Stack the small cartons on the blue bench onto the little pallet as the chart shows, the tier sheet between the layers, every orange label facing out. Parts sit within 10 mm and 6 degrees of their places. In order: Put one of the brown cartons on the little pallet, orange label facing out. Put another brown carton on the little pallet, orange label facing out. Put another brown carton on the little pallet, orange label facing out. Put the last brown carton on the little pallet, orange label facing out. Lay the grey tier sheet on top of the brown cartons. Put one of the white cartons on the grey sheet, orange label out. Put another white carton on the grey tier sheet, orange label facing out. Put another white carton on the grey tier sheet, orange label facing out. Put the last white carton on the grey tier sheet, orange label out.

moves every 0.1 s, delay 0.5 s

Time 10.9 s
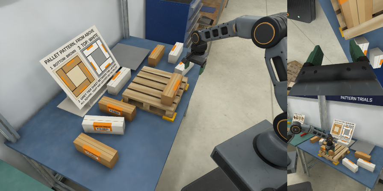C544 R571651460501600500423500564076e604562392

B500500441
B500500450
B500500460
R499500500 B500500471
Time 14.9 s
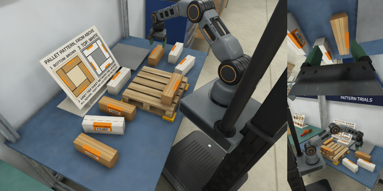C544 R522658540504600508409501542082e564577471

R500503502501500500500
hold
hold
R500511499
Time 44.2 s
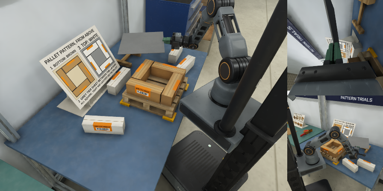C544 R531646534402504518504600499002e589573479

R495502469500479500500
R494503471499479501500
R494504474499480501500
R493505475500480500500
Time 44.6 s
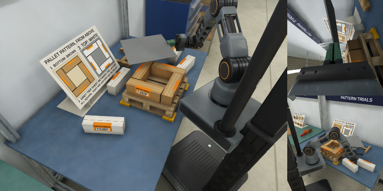C544 R535644521400501491501600500002e592573479

R493506476500480500500
R493507478500480500500
R493508480500482500500
R493509483500484500500
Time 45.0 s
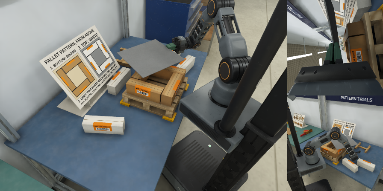C544 R535645507408500460500600500002e589575480

R493511486500488500500
R493512489500493500500
R496508494499497500500
hold
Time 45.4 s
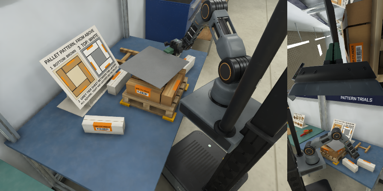C544 R532648495427500431500600500002e582579481

R500500500
hold
R500501500
R501505499500499501500
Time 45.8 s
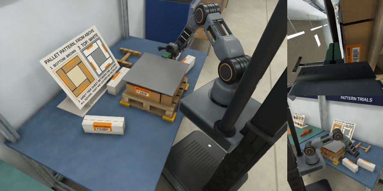C544 R528652489441500419500600500002e576584482

R501509499500498501500
R500510499
R500509500
R500507500
R500505500500500499518
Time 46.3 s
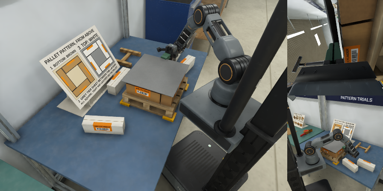C544 R528653488442500419500600500002e576585482

R500503500
R500501500500500500500
hold
hold
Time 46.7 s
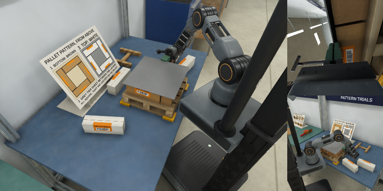C544 R528657488443500418500600500002e575588483

hold
hold
hold
R510501515501502499500
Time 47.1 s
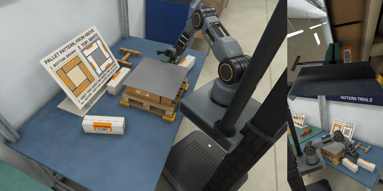C544 R528659488443500418500600500008e575589483

R518502530503505496500
R519503535505508489500
R514504532505510482540
R512504529505510478540
R512505527504508476540
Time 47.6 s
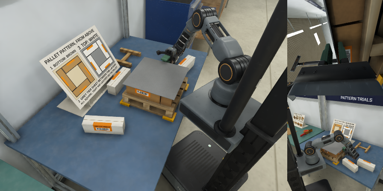C544 R528659488443500418500600500020e575589483

R511505527504508476540
R510506526504509476540
R511505527505509476540
R512505527505509477534
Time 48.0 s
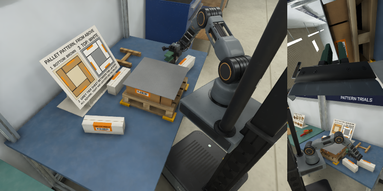C544 R535660502436515425516599505020e582589486

R511505527505510477500
R511505527505511477500
R511505528506512478500
R512506528506512479500
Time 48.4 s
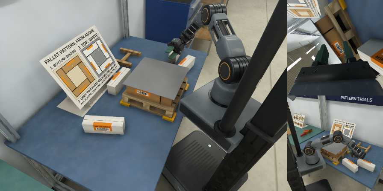C544 R540662514437543435551586507048e586585485

R512506528507513479500
R512506528507513479500
R512505528508514480500
R512505529509514481500
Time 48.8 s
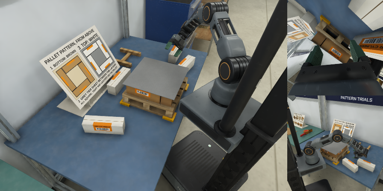C544 R545664526448568449578562503082e586582484

R512505529510514481500
R512506528510515482500
R512506527510513484500
R512505525510511486500
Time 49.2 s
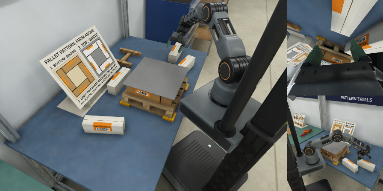C544 R550667539464587466593535491082e585583484

R510505523508508489500
R507504519506504493500
R504503511
hold
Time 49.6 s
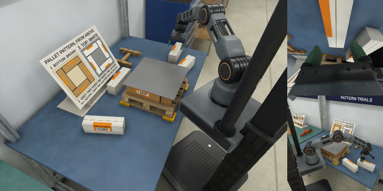C544 R555669552485598485596511473082e583586484

R501500500501500500500
hold
hold
R500512499
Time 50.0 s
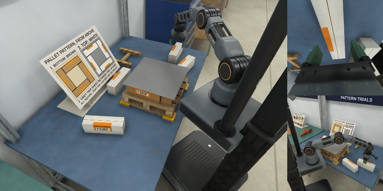C544 R559671561499600498593500462082e581591486

R499523498
R499527498499501500500
R500525499500501500488
R500521500
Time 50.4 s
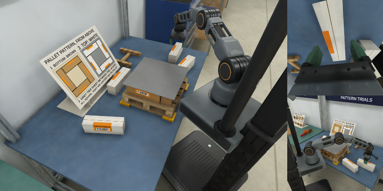C544 R560671563500600500592500462082e582592486

R500516500
R500509500
hold
hold
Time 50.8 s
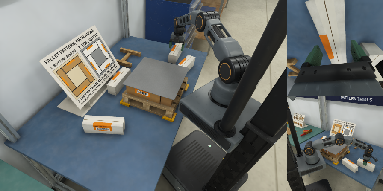C544 R560679563500600500592500461082e581596488

R500499500500500500477
hold
R500500500
hold
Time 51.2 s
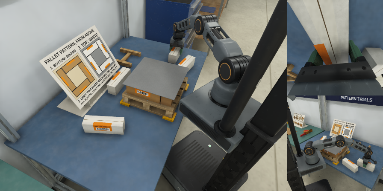C544 R560686563500600500592500461070e581600489

hold
hold
R500486500
R499470499
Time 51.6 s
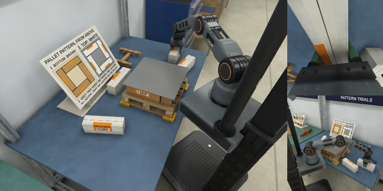C544 R560686563500600500592500461057e581600489

R496456495
R493452489
R489452483
R484456476
R480462470
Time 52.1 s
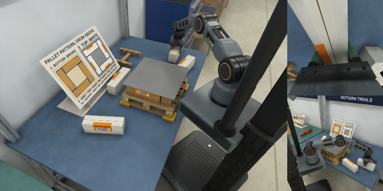C544 R560682563500600500592500461056e581598488

R477468465
R474474462
R473478460
R472482459
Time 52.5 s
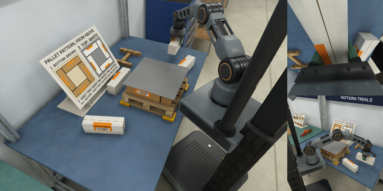C544 R556662557500600501592500461056e581583483

R471485458
R471488457
R471489456
R471491456
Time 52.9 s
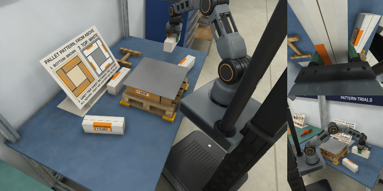C544 R546649541500600501592500461056e578568471

R470493457
R470494457
R470495456
R470496456
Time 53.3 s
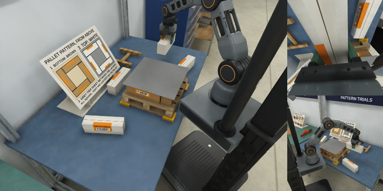C544 R534643522500600501592500461056e575558459

R470497457
R470497457
R471498456
R471499457
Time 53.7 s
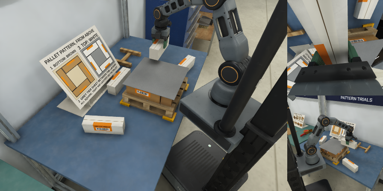C544 R521640503500600500592500461056e573552448

R470500458
R472500460500501500500
R475500464
R481501472
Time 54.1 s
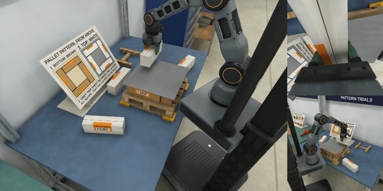C544 R510639486500600500592500461056e570550439

R486502480
R493500489
hold
R500499500
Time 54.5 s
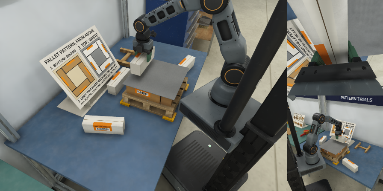C544 R497639465500600501592500460056e565550433

hold
hold
hold
R501507501
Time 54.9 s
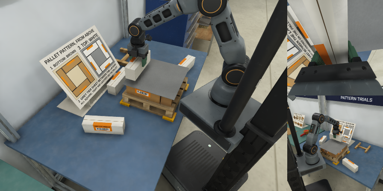C544 R492640457500600500592500460056e562551430

R501515501500501500500
R500517501
R500514501
R501511500
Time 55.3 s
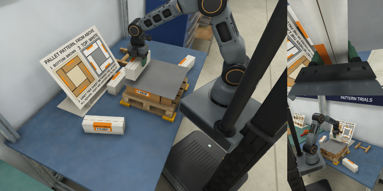C544 R492640457500600500592500460056e562551430

R501509500500500500520
hold
R500500500
R500500500
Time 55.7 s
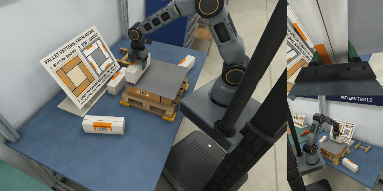C544 R492645457500600500591500459056e560553431

hold
hold
hold
hold
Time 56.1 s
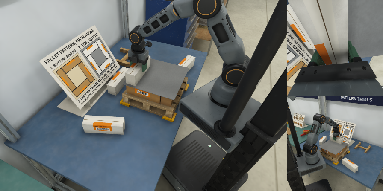C544 R492649457500600500591500459063e559554432

R500481500
R497462502
R486458509
R473466517500500500491
R463485523
R459503525
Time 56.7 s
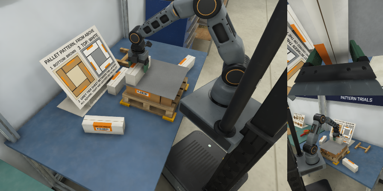C544 R492649457500600500591500459076e559554432

R461522524500499500500
R466535521
R473544517
R478548514
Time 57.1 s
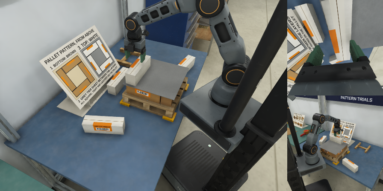C544 R488634460500600500591500459076e560553432

R483547511
R487544508
R491537506500499501500
R494528504
